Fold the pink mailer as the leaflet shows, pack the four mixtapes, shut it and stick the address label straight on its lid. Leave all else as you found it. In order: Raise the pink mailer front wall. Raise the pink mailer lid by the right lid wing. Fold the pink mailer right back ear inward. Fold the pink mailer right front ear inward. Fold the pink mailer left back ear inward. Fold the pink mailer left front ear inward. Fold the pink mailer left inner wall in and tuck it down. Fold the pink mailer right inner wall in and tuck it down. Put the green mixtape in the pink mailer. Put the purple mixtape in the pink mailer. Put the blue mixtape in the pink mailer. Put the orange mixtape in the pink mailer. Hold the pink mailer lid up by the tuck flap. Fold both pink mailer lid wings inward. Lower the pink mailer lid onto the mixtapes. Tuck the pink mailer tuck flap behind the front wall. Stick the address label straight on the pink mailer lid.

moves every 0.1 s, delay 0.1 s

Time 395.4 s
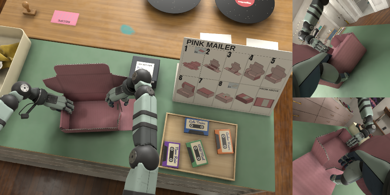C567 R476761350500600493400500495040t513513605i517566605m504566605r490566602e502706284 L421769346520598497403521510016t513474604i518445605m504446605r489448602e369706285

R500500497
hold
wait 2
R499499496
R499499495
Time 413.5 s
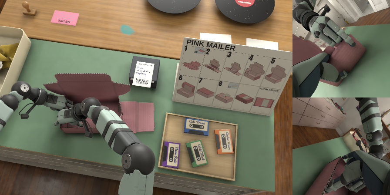C567 R427759329487599500401487502061t513489603i513589604m505537563r492534556e499685279 L421769346520598497403520510005t513468604i518450605m503451604r489451601e369706285

R499502499
R498504499500501500500
R498507499500502500500
R499508498 L500500498
R501512498 L501501498
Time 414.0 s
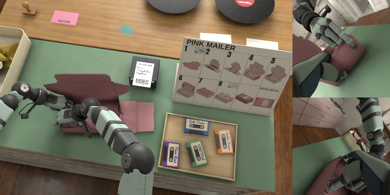C567 R426760329487599500401487504060t513489603i513589604m505536562r492534556e499686280 L421769346520598497403520510005t512468604i518450605m503451604r489451601e369706285

R501515498 L501502499
R502517498 L501502499
R503518498 L501502499
L501502499
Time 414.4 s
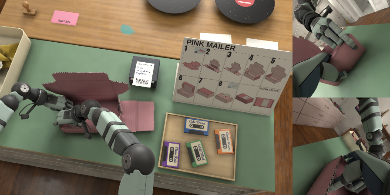C567 R426760329485599502401485503061t513489603i513589604m505537561r492534556e499687280 L420769346520598497403520510005t512468604i518450605m503451604r489451601e370707285

R503518498
hold
Rm500500502
hold
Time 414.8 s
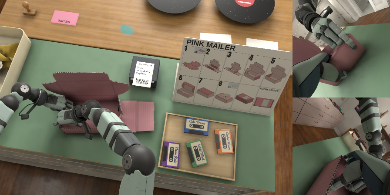C567 R426761329484599503401484503061t513489603i513589604m505537562r492534556e499687280 L420769346520598497403521510005t512468604i518450605m503451604r489451601e370708286

Rm500499502
hold
hold
R503518498 L501502499
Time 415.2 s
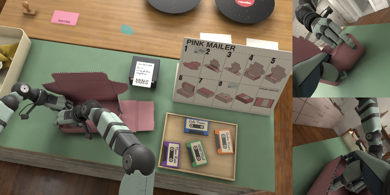C567 R426761329484599503401484503061t513489603i513589604m505537563r492534556e499687280 L420769346520598497403521510005t512468604i518450605m503451604r489451601e370708286

R503519498 L501503499
R503520498 L501504499
R503521498
hold
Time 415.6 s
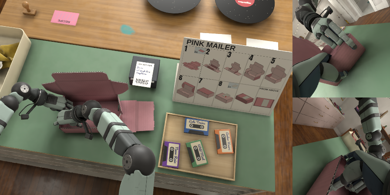C567 R426761329484599503401484503060t513489603i513589604m505536563r492534556e499688280 L420770346520598497403521510005t512467603i518449605m503451604r489450602e370708286

Lt501492498r500501500
hold
hold
Lt501495499i500502500m501503499
L501502499t500500499i500499500m500500501r500499500
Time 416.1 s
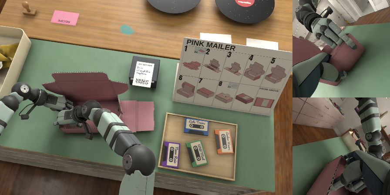C567 R426761329483599503401483503060t513489603i513589604m505536562r492534556e499688280 L420770346520598497403521510005t512468604i518449605m503451604r489451602e370708286

L501501499m500499500
Rm500500501 Lt500500499r500498500
L500500500t501500500i500499500m500498499
L500498501t501500500i500498500r500498500
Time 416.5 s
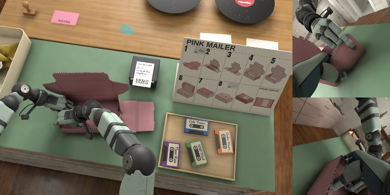C567 R426761329483599503401483503060t513489603i513589604m505536562r492534556e499688280 L421770346520598497403520510008t512470604i518448605m503450604r489449602e370708286

Lt501504500i500495500m500495500r500495500
L500499501t501510500i500493500m500493501r500493500
Lt500511500i500495500r500494500
L500500501t500507501r500496500
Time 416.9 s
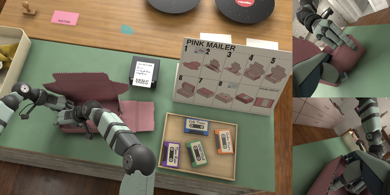C567 R426761329483599503401483503061t513489603i513589604m505537562r492534556e499688280 L421769346520598497403521511020t513476604i518443605m503444605r489444602e370708286

hold
hold
R503511497m500499501 Lt500499500
R503502497
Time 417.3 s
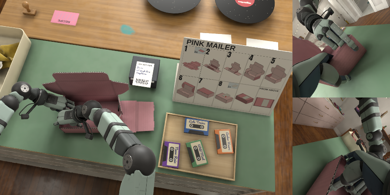C567 R426761329484599503401484503061t513489603i513589604m505537562r492534556e499687280 L421769346520598497403521511027t512481605i518441605m503442605r489441602e370708286

R502494498 Lm500499500
R502486498
R502478498
R503478498m500501499
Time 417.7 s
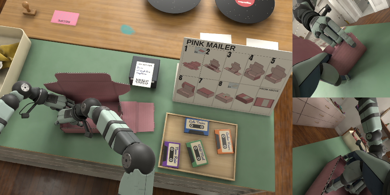C567 R427757329487599500401487504060t513489603i513589604m505536563r492534556e499683279 L421769347520598496403521510026t512480605i518441605m503441605r489441602e370707285

R503486499
hold
hold
hold
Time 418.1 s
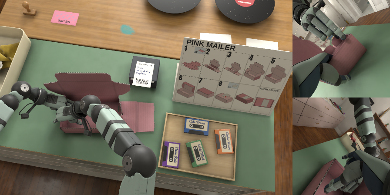C567 R428752329487599500401487504061t513489603i513589604m505537562r492534556e500681278 L421769346520598497403521510026t512480605i518441605m503441605r489441602e370707285

hold
hold
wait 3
R509498499500503498500 L500494497
R520495499500507496500 L500488497
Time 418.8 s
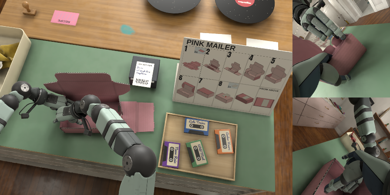C567 R428753329488599500401488504061t513489603i513589604m505537562r492534556e500680277 L421769346520598497403521511026t512480605i518441605m503441605r489441602e370706285

R530491501499511495500e516489491 L500482497
R536491502499513494500e517488490 L501479497
R534494503499514494500e514489490 L501481497
R530497503499514494500e511491491 L501484498500500501500
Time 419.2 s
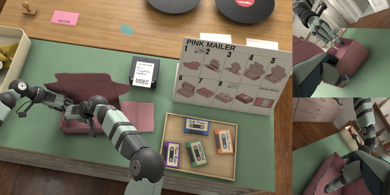C567 R441750330496600500402496521061t513489603i513589604m505537562r492534556e507674272 L421761346520598497403521511026t512480605i518441605m503441605r489441602e368701284

R528499502499515496500 L500487498500499501500
R528499503500515499500 L500489499500499502500
R526499503500515500500 L500490499501499502500
R525499504500516500500 L501491498501499502500
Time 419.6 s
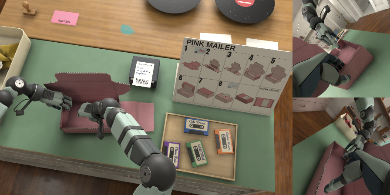C567 R453749332499600500409500542061t513489603i513589604m505537562r492534556e514672268 L421756346518598497402518509026t512480605i518441605m503441605r489441602e368697284

R524499505500516500500 L501491497500499502500
R522499505500515500500 L501491497500499502500
R521499506500515500500 L502492498501499502500
R519499505500516499500 L502493498501499502500
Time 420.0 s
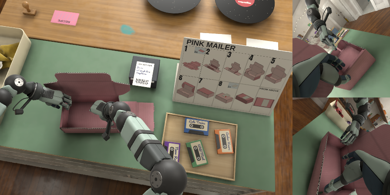C567 R463749334499600500421500562061t513489603i513589604m505537562r492534556e519670265 L421753346516599498402516508026t512480605i518441605m503441605r489441602e368693283

R517499505500516499500 L502494497501499502500
R517499505501516500500 L502495498501499502500
R517499504501515500500 L502496498500499502500
R517500503500515500500 L502496498500499502500
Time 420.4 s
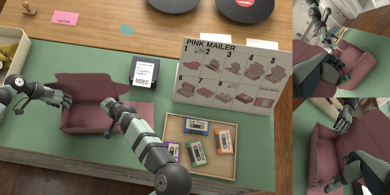C567 R471749337499600500438500578061t513489603i513589604m505537562r492534556e521669263 L422751345512599499401513507026t512480605i518441605m503441605r489441602e369690282

R515500502500516500500 L502496498501499502500
R513500502500516500500 L503497498501499503500
R512501502500516500500 L505498497500498503500
R512504503500516499500 L508498497500498503500
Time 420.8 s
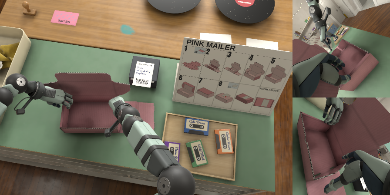C567 R477749338499600500458500591061t513489603i513589604m505537562r492534556e521668262 L423750345509600500401509505026t512480605i518441605m503441605r489441602e371688282

R511507502500515499500 L510498496500498503500
R510509501500515500500 L511498495500498503500
R508510501500515500500 L512498496500499503500
R507510502500515500500e494506508 L513498497501499504500
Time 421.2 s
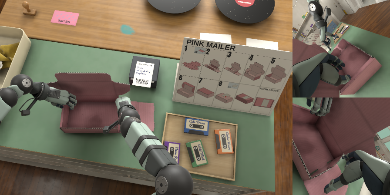C567 R482753340499600500480500598061t513489603i513589604m505537562r492534556e519669263 L428749344504600500400504502026t512480605i518441605m503441605r489441602e374685281

R506507501500513500500e495506508 L511499497501498503500
R505505500501510500500 L509499497500499502500
R502502499501505499500 L505499498
hold
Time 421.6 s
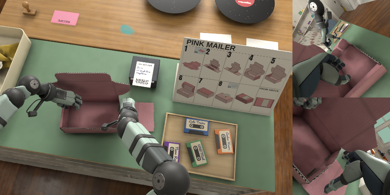C567 R485756340499600500497500600061t513489603i513589604m505537562r492534556e518670265 L432749343500600500400500501026t512480605i518441605m503441605r489441602e378684281

hold
R500499499500500500500
hold
hold
L500498498
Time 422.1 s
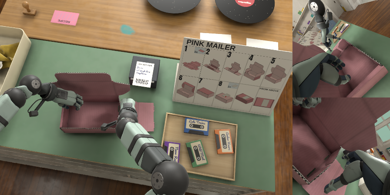C567 R485756340500600500497500600061t513489603i513589604m505537562r492534556e518670265 L432749343500600500400500501026t512480605i518441605m503441605r489441602e378684281

L500498497
hold
L499499498
hold
hold
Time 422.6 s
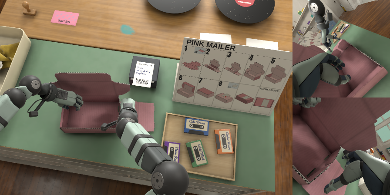C567 R485756340500600500497500600061t513489603i513589604m505537562r492534556e518670265 L432749343500600500400500501026t512480605i518441605m503441605r489441602e377684281

Lt500501500i499499500
Lt500506501i499492502m501507496r500503499
Lt500517502i497481502m501518483r501517489
Lt500525500i496476500m502522467r502523475
Lt500524497i496479496m502515467r502521461
Lm501504476r502509466
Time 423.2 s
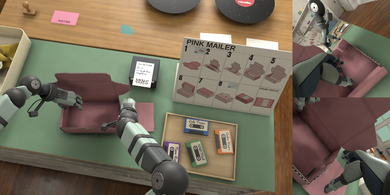C567 R485756340500600500497500600061t513489603i513589604m505537562r492534556e518670265 L432749343500600500400500501046t512500606i515420607m505462580r491461584e377684281

Li499494498m500500489r501503482
Lm500500495r500500493
Lr500500497
Lm500500499
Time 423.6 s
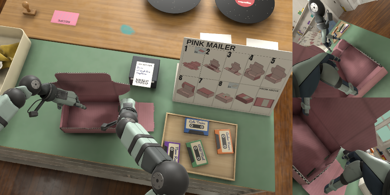C567 R485756340500600500497500600061t513489603i513589604m505537562r492534556e518670265 L432749343500600500400500501060t512510603i513411604m505464563r492467556e377684281

hold
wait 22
R499504499500501500500 L508504498
R499508499 L516511498500499500500
R500511500500501500500 L517524500
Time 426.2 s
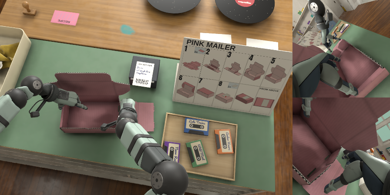C567 R484757340500600500498500600061t513489603i513589604m505537562r492534556e518671266 L435751343500600500400500500061t512511603i513411604m505463562r492467556e379685282

R500511499500501500500 L512534501
R498510499500502500500 L506539499
R497507499 L502537498
R496504499 L499530497
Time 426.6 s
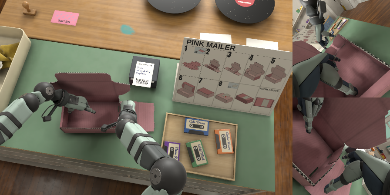C567 R484762341500600500500500600061t513489603i513589604m505537562r492534556e517673268 L439766343500600500400500500061t512511603i513411604m505463562r492467556e383694285

R496501499 L499519497
R496500498 L500509497
L499504498
R499500499 L499504498
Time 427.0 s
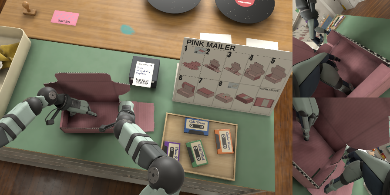C567 R483762340500600500500500600061t513489603i513589604m505537562r492534556e516673268 L439771343500600501400500500062t512511603i513411604m505463562r492467556e383697285

Lt501499501
hold
hold
Lt501498501
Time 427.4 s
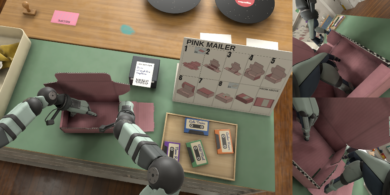C567 R483763340500600500500500600061t513489603i513589604m505537562r492534556e516673269 L439771343500600501400500500061t512511603i513411604m505463562r492467556e383697285

hold
R499499500
Lt502498501
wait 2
R496500500
R493500500 Lt502497501
R489500500 Li501501500
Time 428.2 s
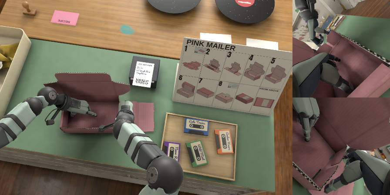C567 R481763341499600500500500600061t513489603i513589604m505537562r492534556e515673269 L439771343500600501400500500061t513511603i513411604m505463562r492467556e383697285

R487499500 Li501502500
R486499500 Li501503501
R486499500 Li500504501
R486499500i500501500 Li500506502
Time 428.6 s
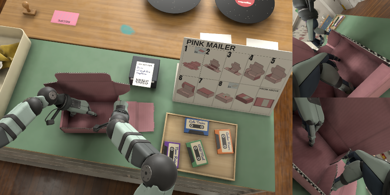C567 R476763341500600500500500600060t512489603i513589604m505537562r492534556e511673271 L439771343500600501400500500061t513511603i513411603m505463562r492467556e383697285

R486499499 Li500507502
R485500499 Li500508502
R484500499t504499500 Lt501496501i500509502
R483500499t505499500 Li500510502
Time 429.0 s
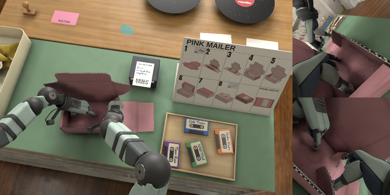C567 R471763341500600500500500600058t510491603i512587604m505537562r492534556e507673272 L439771343501600501400501500061t513512603i513413604m505463562r492467556e383697285

R484501499t505498500i501503499 Lt502495502i501511503
R487501499t504498499 Li501512503
R491500499t503497499
R495500499i501503499 Lt502494501
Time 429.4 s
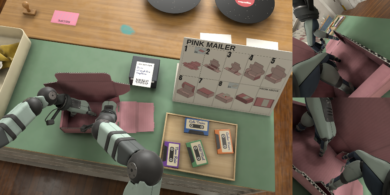C567 R466763341500600500500500600060t514490603i513588604m505537562r492534556e503673273 L439771343501600501400501500060t513512603i513414605m505463562r492467556e383697285

Lt501494501
Rt500498500
hold
hold
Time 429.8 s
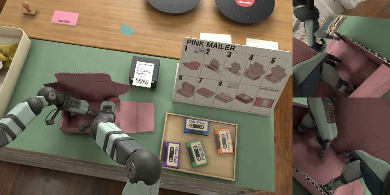C567 R465763341499600500500500600061t515489603i513590604m505537562r492534556e502674273 L439771343501600501400501500057t513509603i513415605m505463562r492467556e383697285

Rt499499499
Rt499499500 Lt501497500
hold
Rt499499500
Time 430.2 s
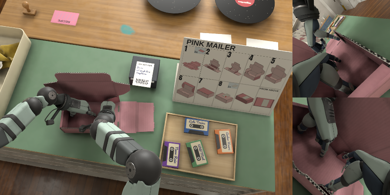C567 R465763341499600500500500600061t514489603i513590604m505537562r492534556e502674273 L439771343501600501400501500057t513509603i513415605m505463562r492467556e383697285

Rt498499500 Lt500498500
Lt500497501
Ri500501500
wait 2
Lt500497500
hold
Ri499500500
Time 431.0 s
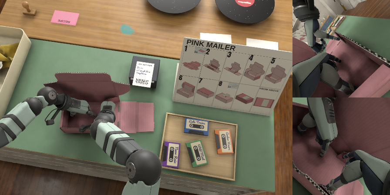C567 R465763341500600500500500600061t512489603i513590604m505537562r492534556e502674273 L439771343501600501400501500056t513509603i513416605m505463562r492467556e383697285

hold
hold
hold
hold
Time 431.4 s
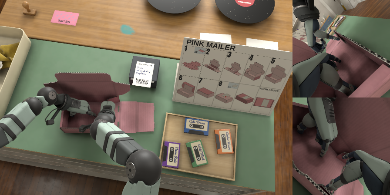C567 R465763341500600500500500600061t512489603i513589604m505537562r492534556e502674273 L439771343501600501400501500056t513508603i513416605m505463562r492467556e383697285

hold
hold
Lt499498500
hold
Ri501501500
Rt500499500
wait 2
R500500501
R501500503
R504500503500501500500
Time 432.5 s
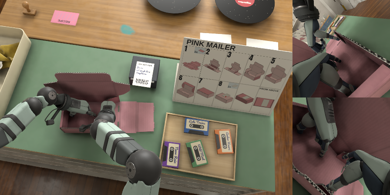C567 R465763341499600500500500600061t512489603i513589604m505537562r492534556e502674273 L439771343501600501400501500056t513508602i513416605m505463562r492467556e383697285

R508499502
R517498500
R526496498
R531494497500496500500
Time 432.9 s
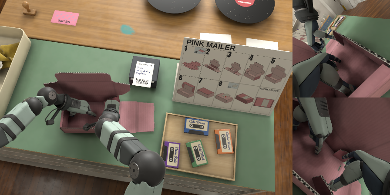C567 R472763342500600500501500600061t512489603i513589604m505537562r492534556e507673272 L439771343501600501400501500056t513508602i513416605m505463562r492467556e383697285

R532493498500491500500e533500488
R529491499500490500500i499500500e531501488
R523491499500492500500t500501500
R513493499500495500500
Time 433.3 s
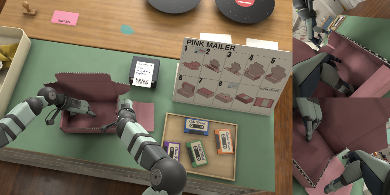C567 R485759341499600500488500599061t513489603i513589604m505537562r492534556e519672266 L440771343501600501400501500055t513508603i513417605m505463562r492467556e383697285

hold
R500500500
hold
hold
hold
